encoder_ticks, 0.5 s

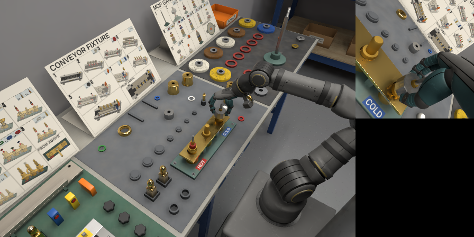R joints -49 -50 -53 124 -36 54 -3, 368 -107 98, -1 0 -100, 98 18 -1, 33, tips 12 17 104, 20 63 105, 5 63 106. Torso joints 352. Base. Camera 85 541 779, 41 -56 -72, -81 -59 -1
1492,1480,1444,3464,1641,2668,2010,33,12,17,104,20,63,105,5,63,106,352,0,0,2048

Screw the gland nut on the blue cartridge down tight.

1848,1806,1847,3461,1552,2788,2951,18,14,29,102,19,54,104,5,55,103,353,0,0,2048
